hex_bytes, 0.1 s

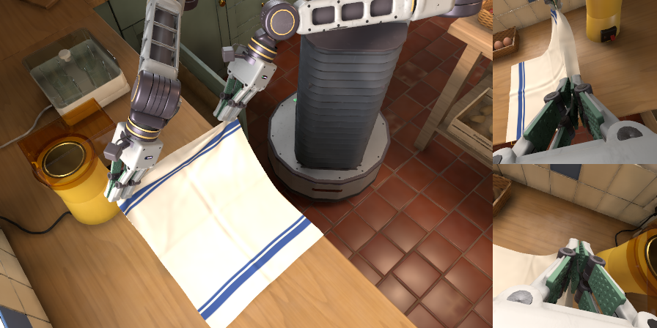R -307 698 375, -48 76 -43, -68 0 74, 3. L -88 690 565, -53 71 -46, -65 1 76, 3. Camera 907, -5 85 52, 100 6 0

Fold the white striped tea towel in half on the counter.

8A37FC7317F1800817F2A8B57FD73F7FB83980AF35
